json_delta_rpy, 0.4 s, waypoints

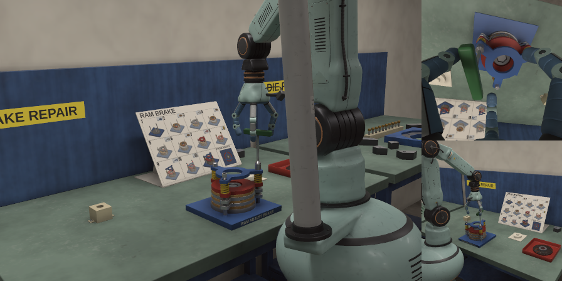R 266 -89 246, 0 1 -100, 45 89 0, 92, tips 0 -54 147, 47 27 146, -47 27 147. Base. Camera -452 896 491, 66 -72 -21, -74 -67 -3

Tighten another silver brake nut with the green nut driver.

{"arm": {"position": {"x": -1.5, "y": -9.2, "z": -0.7}, "rotation": {"roll": 0.1, "pitch": -0.1, "yaw": -12.3}, "grip": 0.49, "thumb": {"thumb_x": 0.0, "thumb_y": 12.1, "thumb_z": -0.5}, "index": {"index_x": -12.1, "index_y": -7.3, "index_z": -0.5}, "middle": {"middle_x": 12.7, "middle_y": -7.0, "middle_z": -0.5}}, "base": {"forward": 0.2, "left": 0.2, "turn_left": 0.0}}
